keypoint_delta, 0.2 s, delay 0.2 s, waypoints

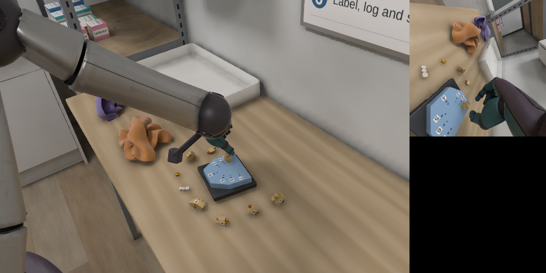R -11 527 644, 41 89 22, -47 0 88, 13, tips 15 27 124, 15 66 125, 7 44 74, -10 40 66, -22 39 59. Camera 604, -7 60 79, 99 12 0

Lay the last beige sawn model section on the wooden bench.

R501519499500501499500501499t500499500i499500500m500500500r500500500l500500500
